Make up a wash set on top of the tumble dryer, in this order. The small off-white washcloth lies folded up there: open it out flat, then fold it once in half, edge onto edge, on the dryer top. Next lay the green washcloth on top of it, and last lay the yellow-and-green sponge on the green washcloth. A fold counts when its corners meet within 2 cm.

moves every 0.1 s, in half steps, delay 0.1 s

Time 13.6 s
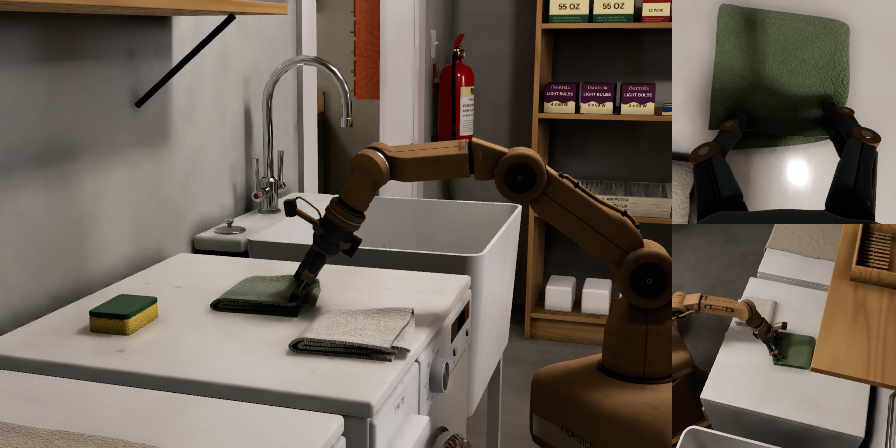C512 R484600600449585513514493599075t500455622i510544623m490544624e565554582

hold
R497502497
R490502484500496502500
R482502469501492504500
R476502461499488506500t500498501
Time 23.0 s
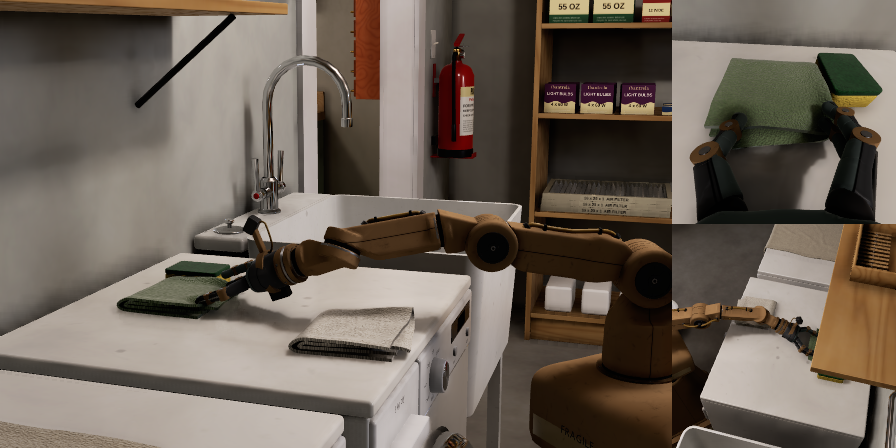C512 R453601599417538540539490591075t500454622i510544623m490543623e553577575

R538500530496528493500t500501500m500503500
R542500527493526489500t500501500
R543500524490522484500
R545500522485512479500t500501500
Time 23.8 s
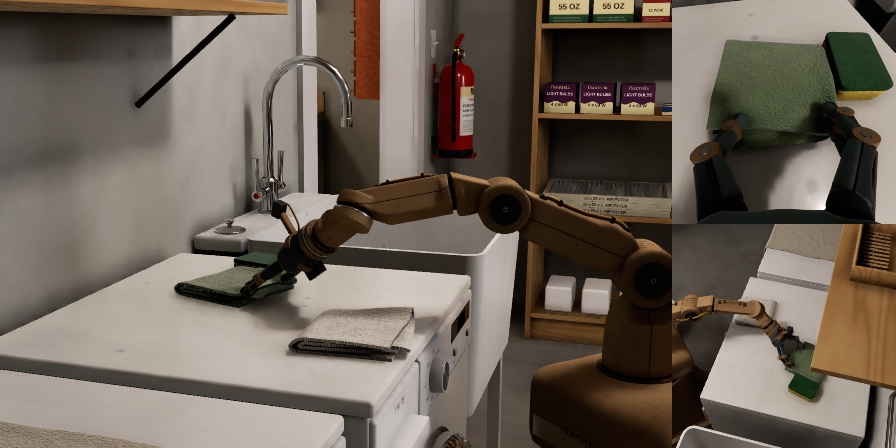C512 R471600610440562551559491580075t500455622i510544623m490545623e558563577

R541502515486500483500
R536502514488500484500
R534502512490500484500
R530502513490500486500
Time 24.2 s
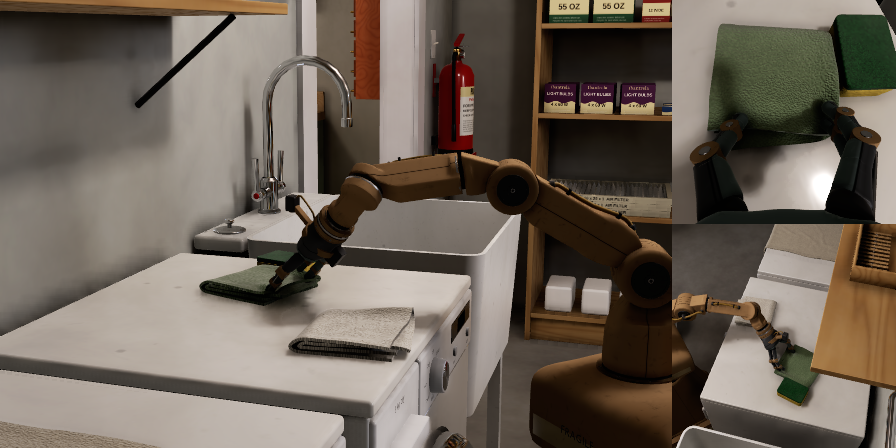C512 R480600613449574543558492581075t500455622i510544623m490545623e562557580

R525500510491502490500
R516502506m500501501
R505502503500500498500
R499502502
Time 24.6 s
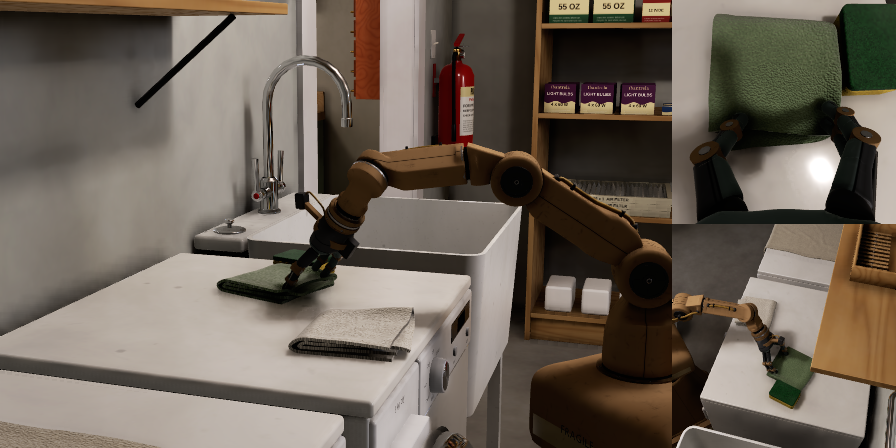C512 R486600615455580539558493581075t500455622i510544623m490545623e564555582

hold
R500502500500500498500m500501500
R509502487496492493500
R520502472490484486500
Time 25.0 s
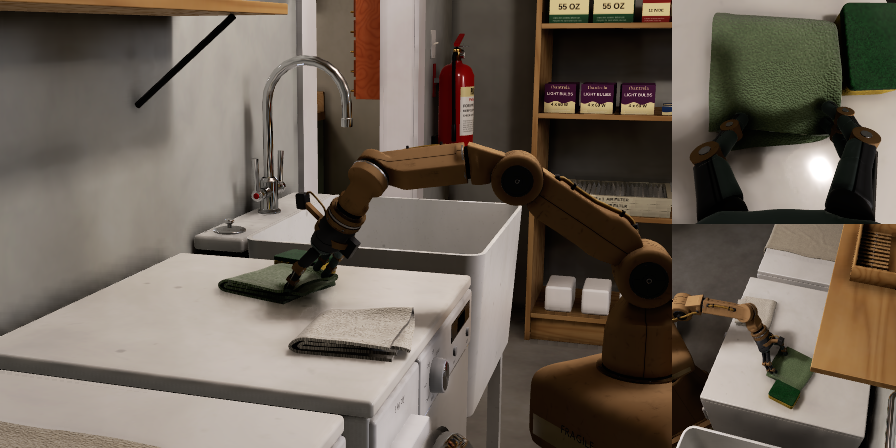C512 R486600614455581538557493582075t500455622i510544623m490545624e564555582

R532502470487480481500t500499500m500500499
R540502472484478475500
R549500474483478473500
R556502476485478471500m500499500
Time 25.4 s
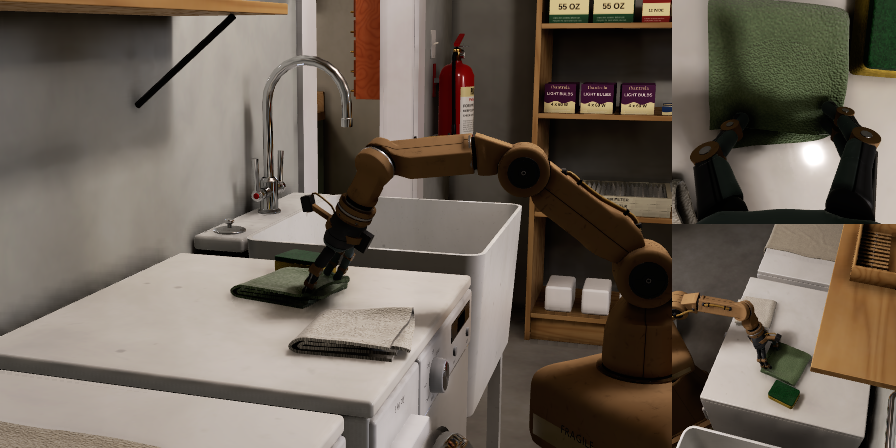C512 R492600609461588527546493588075t500456622i510544623m490545623e566552583

R560502477487482470500
R563502480487484474500
R571502489494486483500t500499501
R577502495498490492500
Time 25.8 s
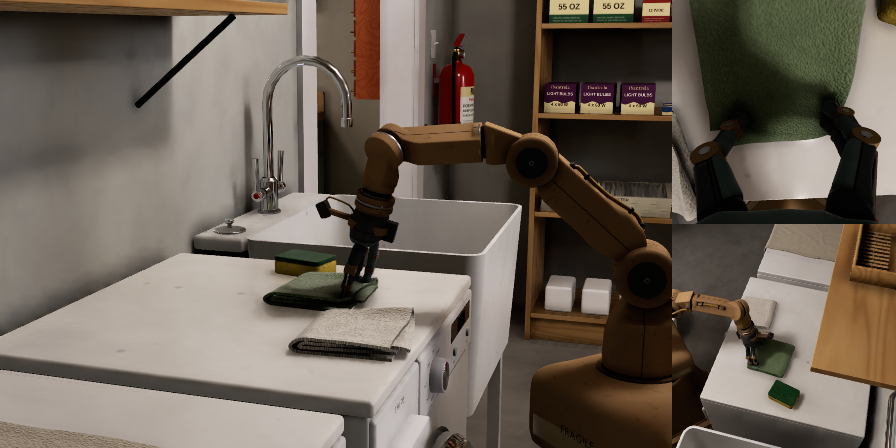C512 R505600603477597512531496595075t500455622i510544623m490545623e570548583

R574502507500494498500
R568504516
R563504532500498498500
R559502545
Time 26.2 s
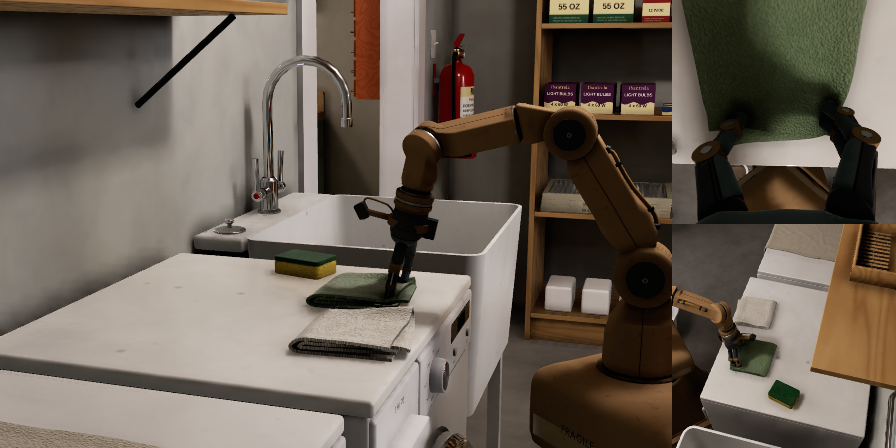C512 R523600604480598508524497597076t500454623i510544623m490544623e584538582

R550502552t500501499
R542502554
R536504553m500501500
R529502551
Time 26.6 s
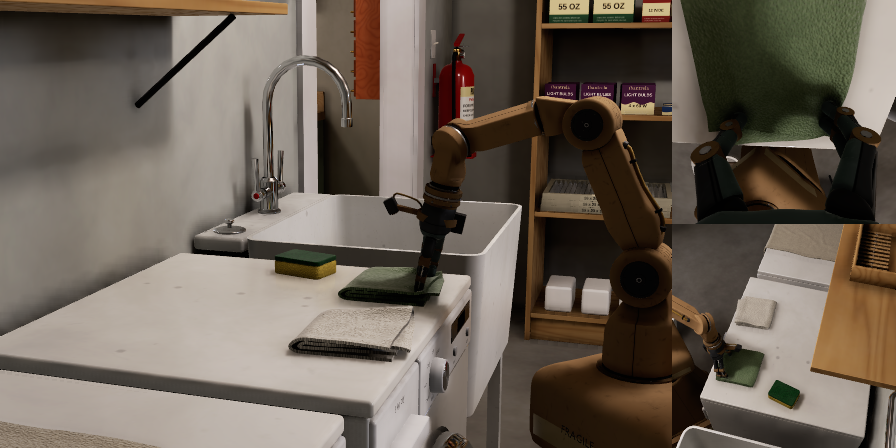C512 R535600614480598507523497597075t500454622i510544623m490543623e591535584

R524502546
R518502541m500502500
R509502527t500501500
hold
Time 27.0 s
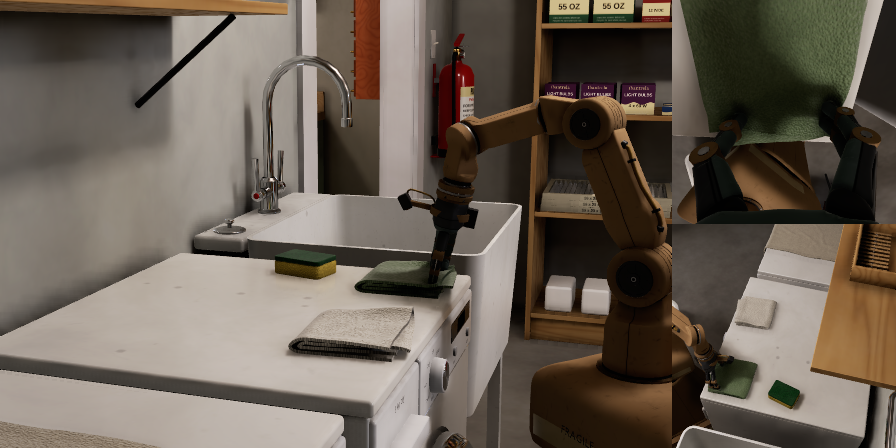C512 R541600624481598507523497597075t500454622i510544623m490544623e592536587

hold
hold
R498498500t500501501
R498484500e500482500
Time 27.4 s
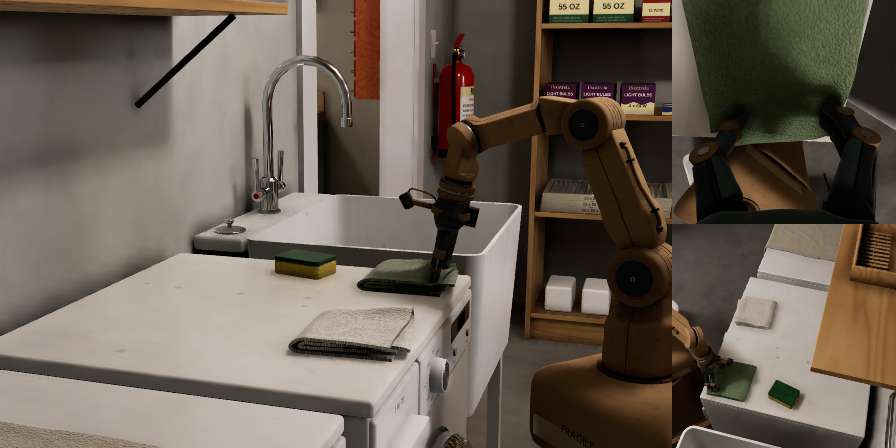C512 R541600625481598508524497597075t500455622i510544623m490544623e592536587

R498468500e500464500
R498456500e500456500
R498454500m500499500e500458500
R498458500e500460500
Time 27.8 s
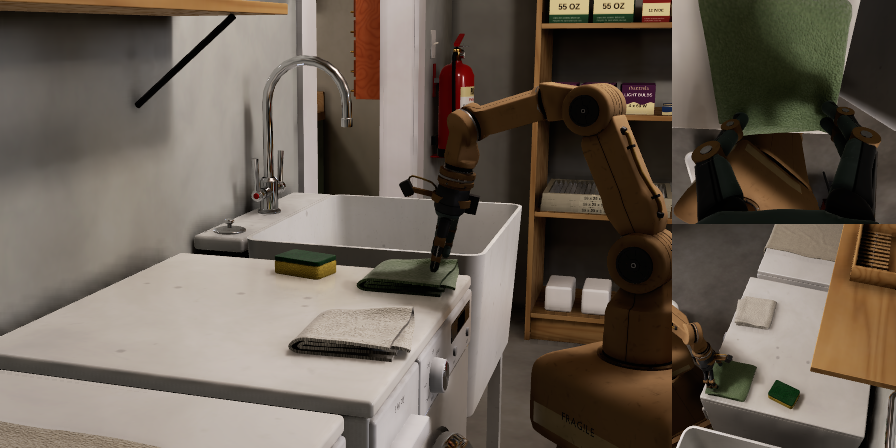C512 R541594626481598508524497597075t500455623i510544623m490545623e592530587

R498472499t500499499e498464500
hold
R498500500
hold
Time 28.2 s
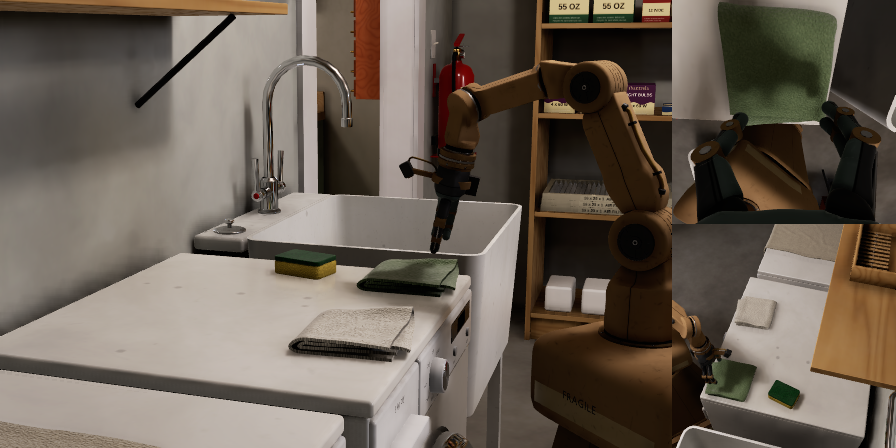C512 R541587625481598508524497597075t500455622i510544623m490544623e592522587

R498498500
hold
R495500487502494500500t500504500i500497500m500496500
R478498444508472498500t500505500i500495500m500495500
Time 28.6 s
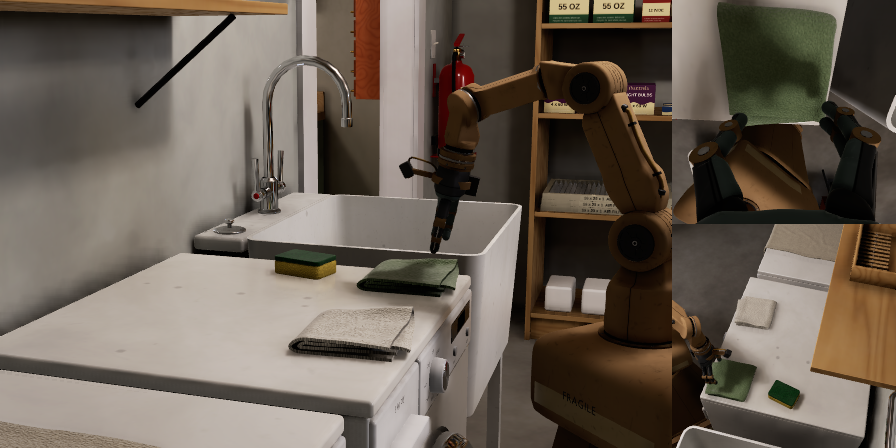C512 R541587626481598508524497597076t500454622i510544623m490544623e592523588

R462496402512450497500i500495500m500495500
R457496383514440497500t500503500i500495500m500495500
R456496381514436497500i500495500m500495500
R456496381511436495500t500502500i500495500m500495500
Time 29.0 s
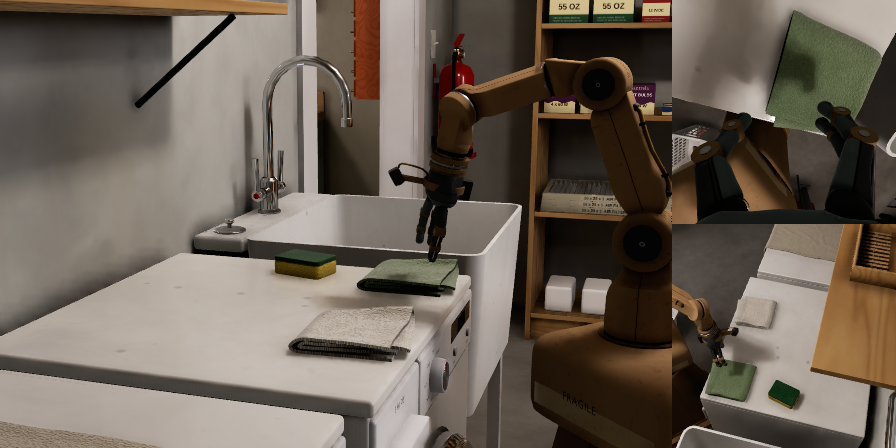C512 R534587608480597510492488599066t500459622i510540623m490539623e593521580

R456496381511436495500t500503500m500497500
R456496381512438497500
R456496381512438497500t500503500
R456496381511436495500i500497500m500497500
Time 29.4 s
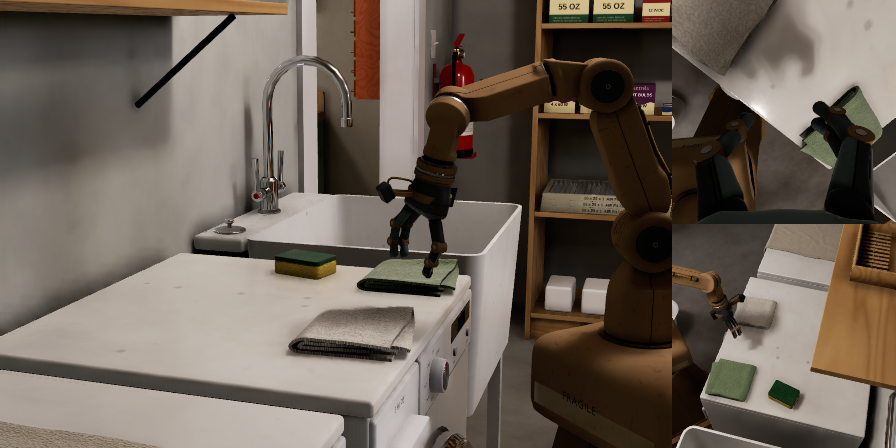C512 R527586585479597511452480586060t500461622i510535623m490535623e590522574

R456496381512436497500t500508500i500493500m500492500
R456496381510436498500t500501500i500501500m500500501
R459496393510442498500i500502500m500502500
R476498438506466499500
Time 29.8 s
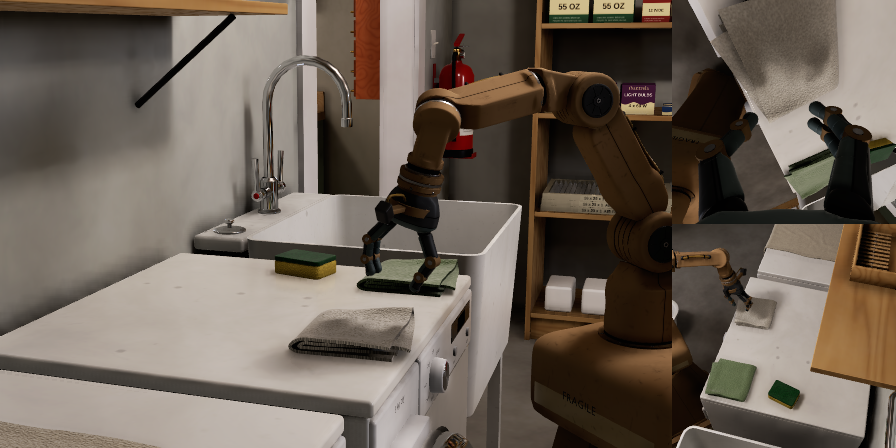C512 R516585555476597510415474547050t500467622i510531623m490531623e581526565

R491500482
hold
hold
hold
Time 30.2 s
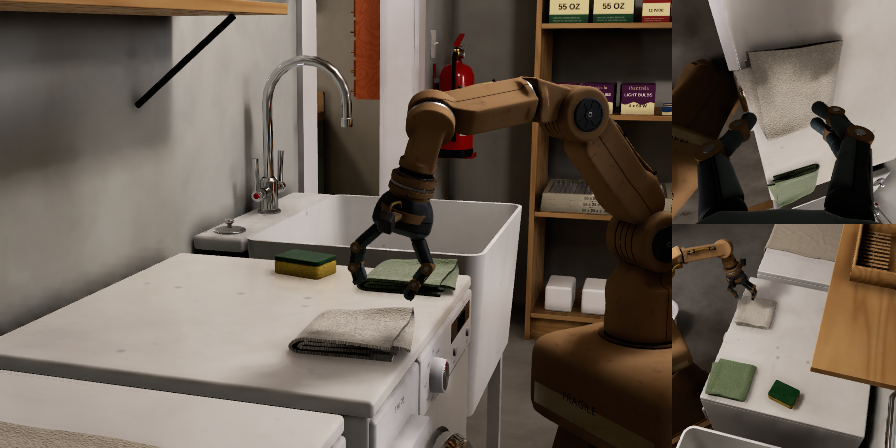C512 R514584547476597509409474533056t500464622i510534623m490535623e577530561

hold
R497500503
hold
hold
R499502504t500501500i500499500m500499500
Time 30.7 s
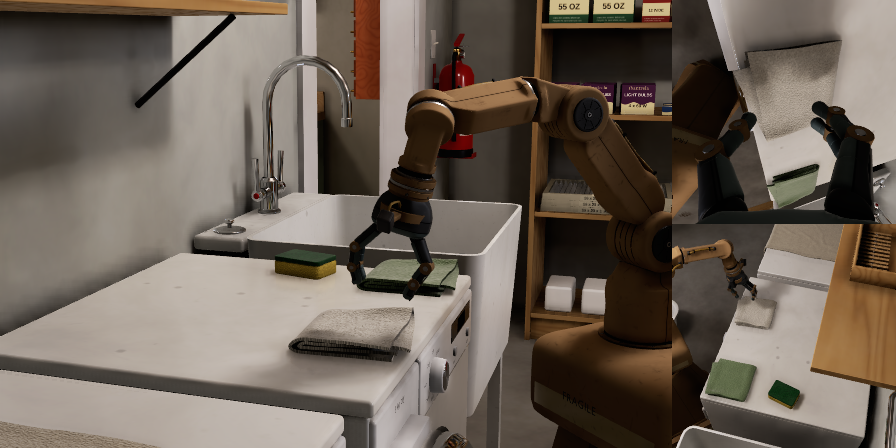C512 R513584547476597509409474533056t500464622i510534623m490535623e577530561

R507512513500498502500t500506500i500494500m500494500
R518524522501498504500t500508500i500493500m500493500
R523530527501500506500t500509499i500493499m500493499
R524530529501500506500t500501500i500499500m500499500
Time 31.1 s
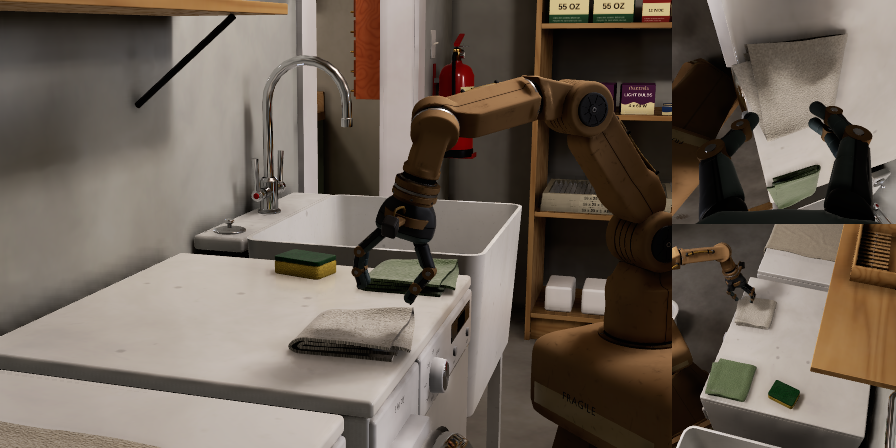C512 R515587550474596509409472532048t500468622i510531623m490531623e580527563

R524530529503500505500t500504500i500495500m500495500
R523530527503500505500t500510498i500492499m500492499
R517530520501500504500t500501500i500498500m500498500
R512530514500500502500t500505500i500496500m500496500
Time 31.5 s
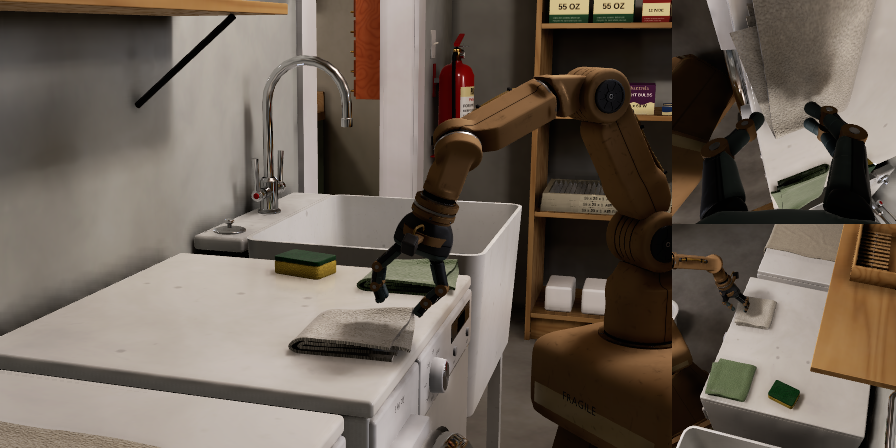C512 R520594556469595511411467531037t500474621i510525623m490526623e586524565

R504532507500500502500t500497502i500501501m500501501
R499530504t500499501
R499518502
hold
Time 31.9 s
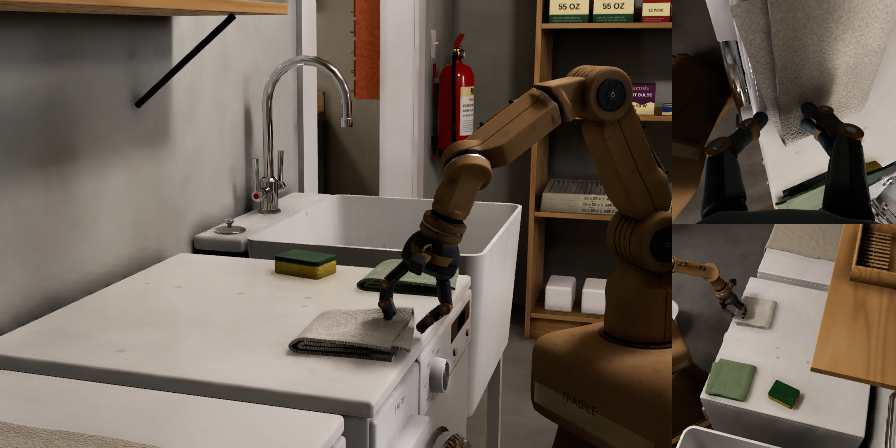C512 R522600558467594511411466531033t500476622i510523623m490524623e586524566

hold
hold
R496500501t500505500i500495500m500495500
R494500501
R493498504t500505500i500495500m500495500
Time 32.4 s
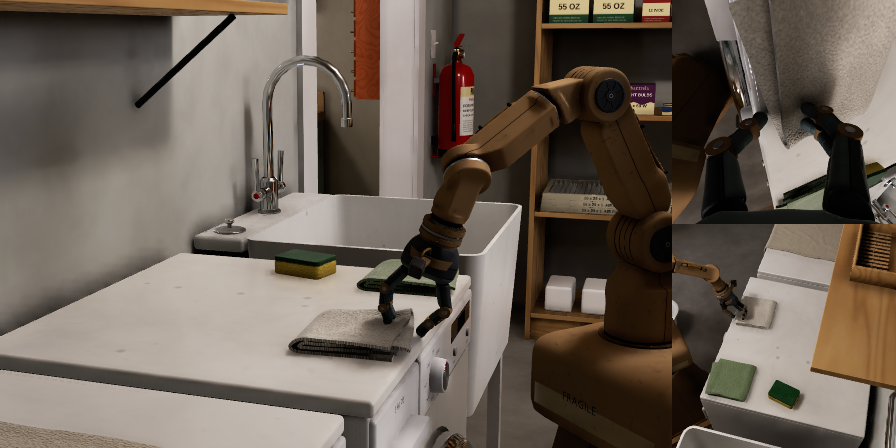C512 R522601558468594511411466531031t500477622i510522623m490523623e585524566

R493496504t500505500i500494500m500495500
R493496504t500505500i500494500m500495500
R493494504t500505500i500494500m500495500
R493494504t500505500i500494500m500495500
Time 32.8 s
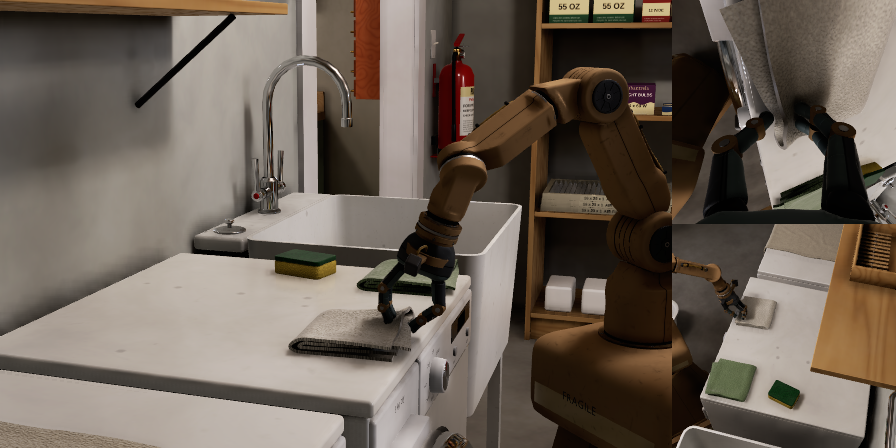C512 R520600558468594511411466531019t500483622i510516623m490517623e585524566

R492496502t500505500i500494500m500495500
R492496502t500505500i500494500m500494500
R493496504t500505500i500494500m500494500
R493496504t500505500i500494500m500494500
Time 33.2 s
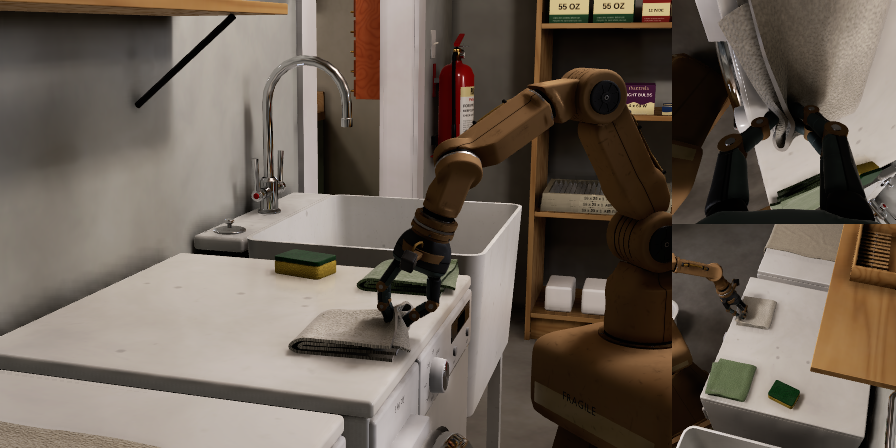C512 R519599559468594511411466531009t500488622i510510624m490512624e584524566

R493498504t500506499i500493499m500494499
Rt500507499i500493499m500493499
Rt500505499i500492499m500493499
Rt500502499i500492499m500493499
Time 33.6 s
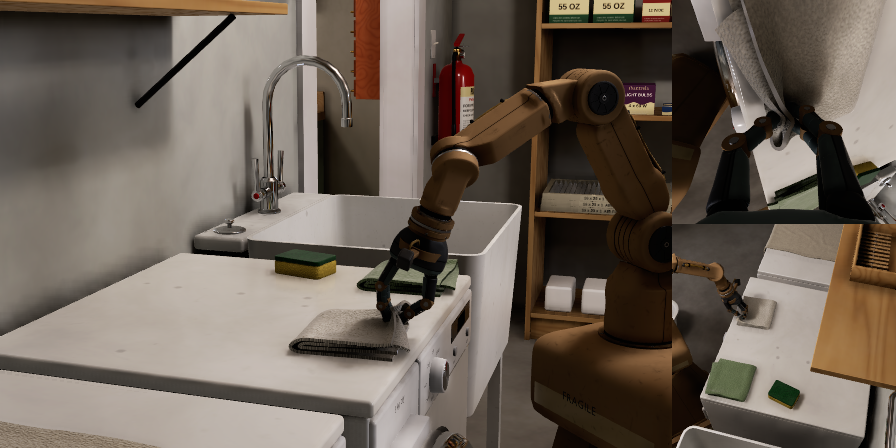C512 R518599559468594511411466531004t500489623i510508624m490508624e584525566

R498496500i500496499m500492499
R494482501i500497498m500492499
R491468504t500509497i500493497m500495498
R491462504t500512496i500490496m500493496
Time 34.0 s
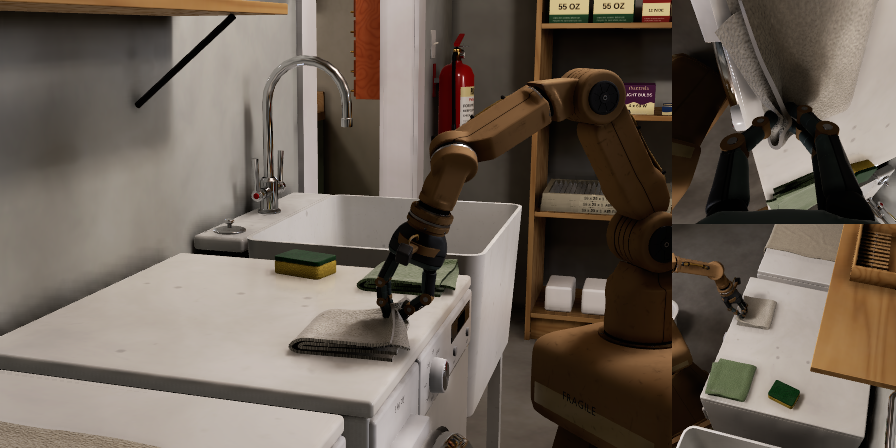C512 R518597559468594511411466531004t500487624i510506625m490505625e584524566

R491464504t500515494i500488495m500492495
R495478503m500491495
hold
hold
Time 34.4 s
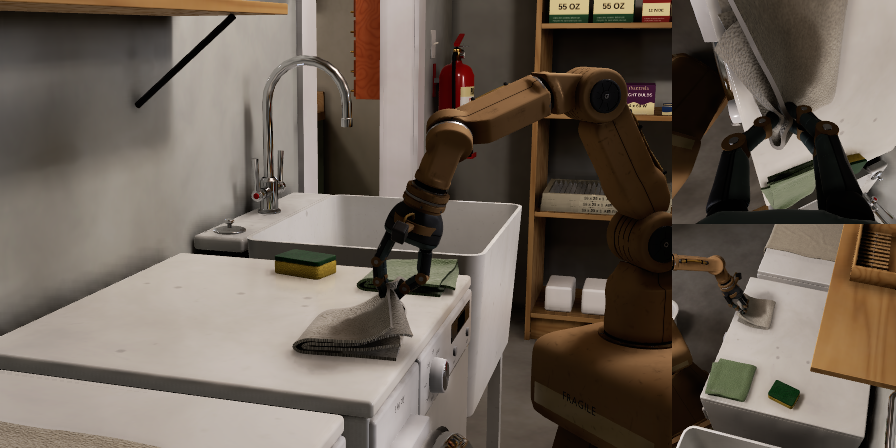C512 R516590560468594511411466531002t500489624i510505625m490506624e585524567

hold
hold
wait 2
R476478510490500494500
R453454520484498492500
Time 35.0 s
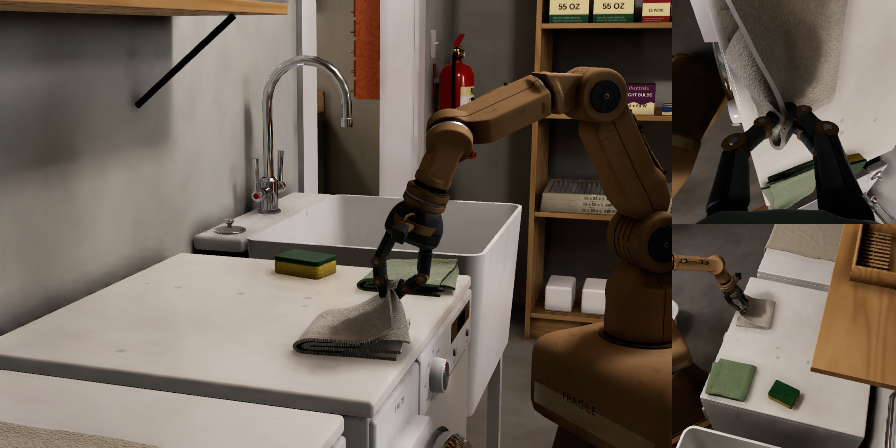C512 R516589560468594510411467532002t500489624i510505625m490506624e585524567

R442452523482496494500
R440460523485496499500
R438470524492498510500
R436478524499500521500
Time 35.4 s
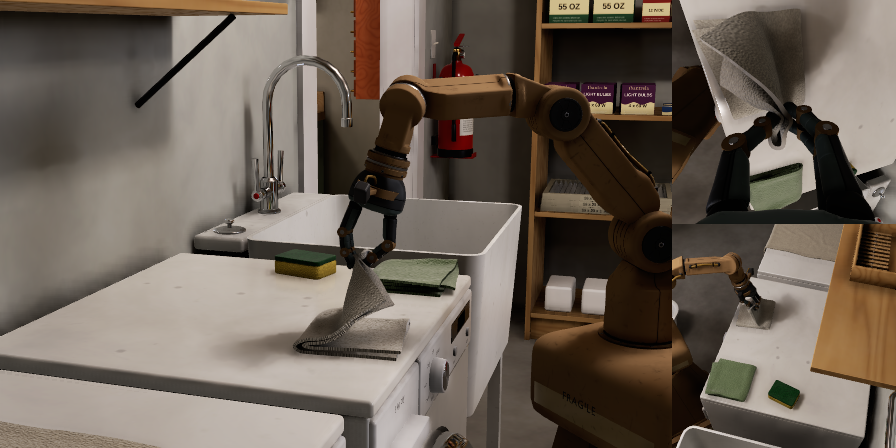C512 R505580564472596499409474533002t500489624i510505625m490505624e574530570

R434486524500502525500
R432496525502502524500
R432508525502500526500
R434520524502500526500
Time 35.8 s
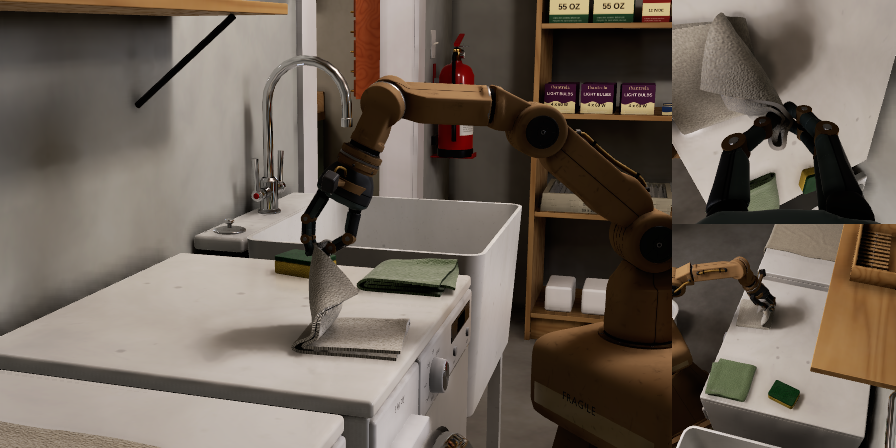C512 R489578569455589499415458534002t500489623i510505625m490506624e567536572

R437530522502502526500
R439538521504502524500
R445544520503500520500
R449552517502500518500
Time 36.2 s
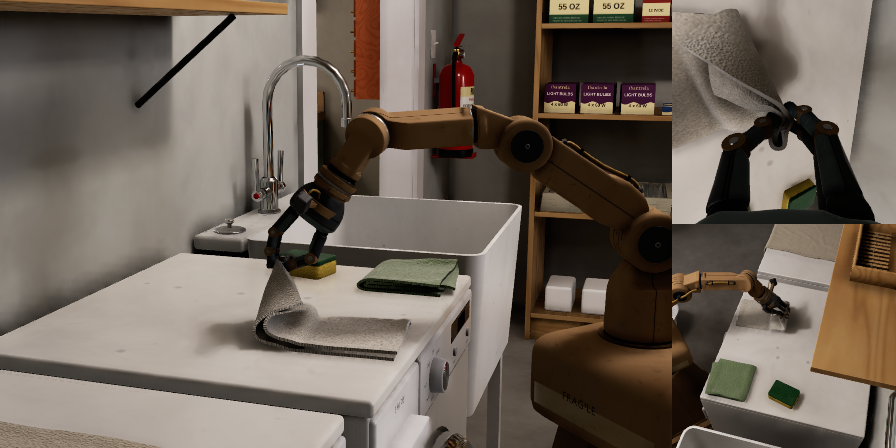C512 R476585574441581500424444533002t500490623i510506625m490506624e563541573

R454558515502502516500
R460556514501502514500
R475536508
hold
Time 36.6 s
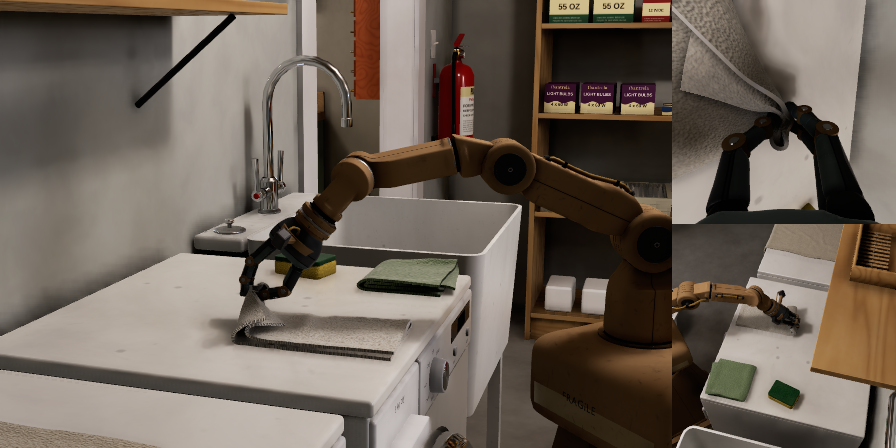C512 R467597577433574502430436533002t500490623i510506625m490506624e558550575

hold
hold
hold
hold
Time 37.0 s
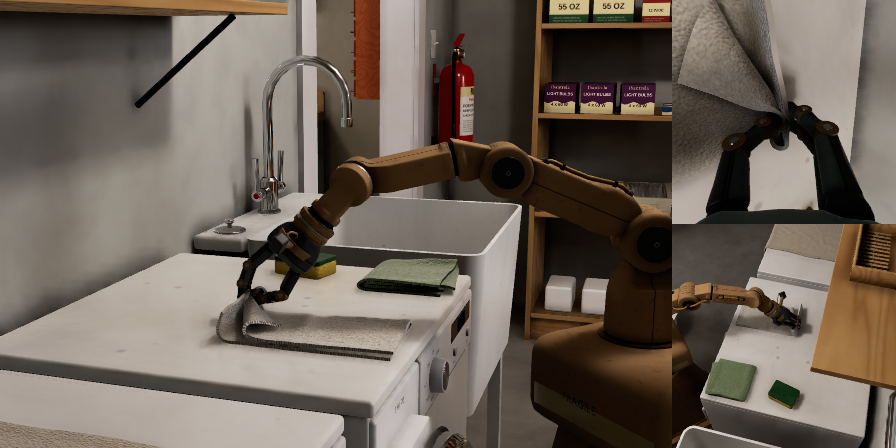C512 R466597577433574502431436533002t500490623i510506625m490506624e557551575

R500500500
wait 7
Rt500505497i500496497m500497498
Rt500493499i500510498m500510499
Rt500484499i500518498m500518499
Rt500483500i500520498m500519499
Rt500487500
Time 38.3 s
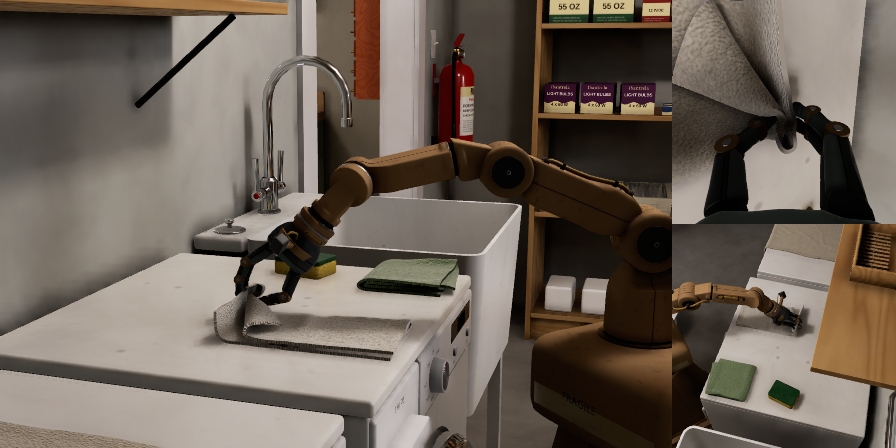C512 R466597577433574502431436533021t500481622i510516623m490516623e557551575

Rt500495500i500507500m500507500
Rm500502500
hold
R496498501
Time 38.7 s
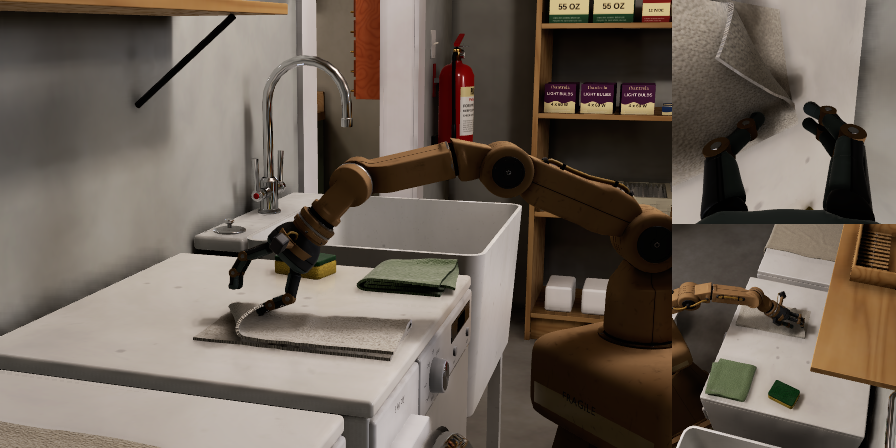C512 R466597577433574502431436533039t500473622i510526623m490526623e557551575

R493496504
R487490505501500506500
R483484506501500512500
R481478507501500512500
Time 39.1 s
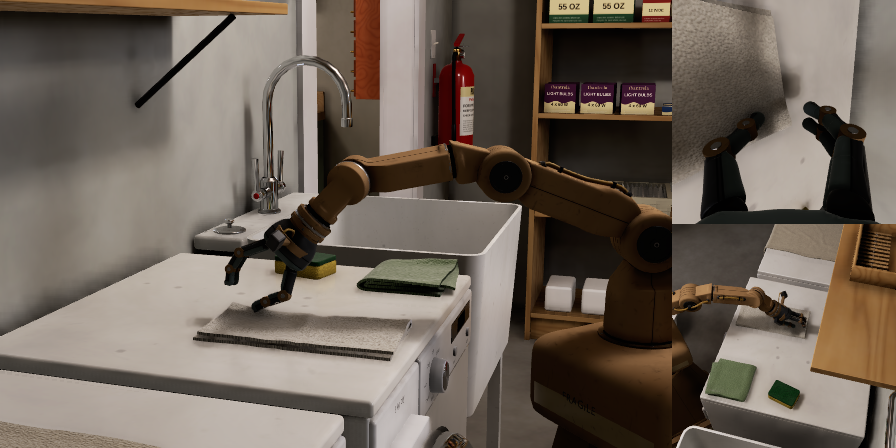C512 R464595578430572502433433532039t500473622i510526623m490526623e557552575

R483472506499500513500
R494464499497504513500
R506458490492512508500
R520464474477528497500
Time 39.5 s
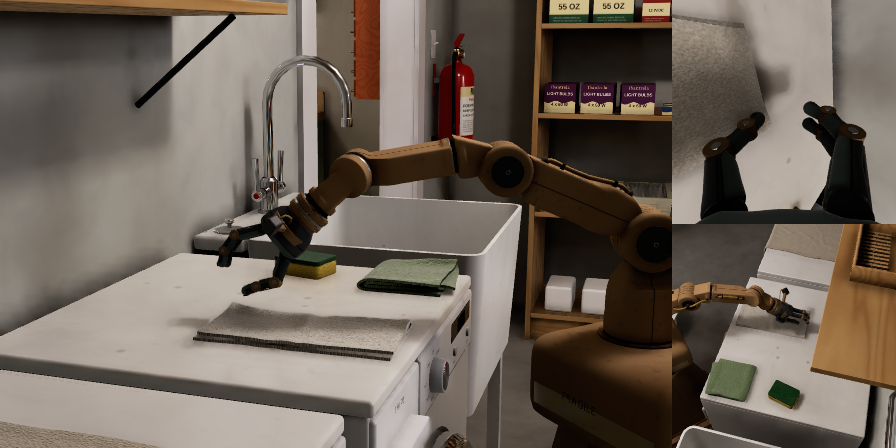C512 R462588578424565503440428535039t500473622i510526623m490526623e558551575

R534478463460542489500
R543484457455548484500
R546486454453550483500
R546488452453552483500
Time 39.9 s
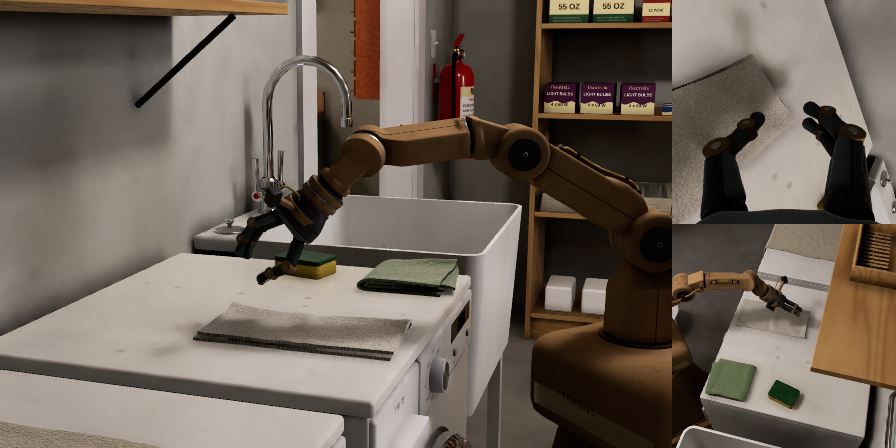C512 R470583570432573506451448570039t500473622i510526623m490526623e561544571

R546488454454552482500
R546486454453550483500
R546488454453550483500
R546488454453550483500
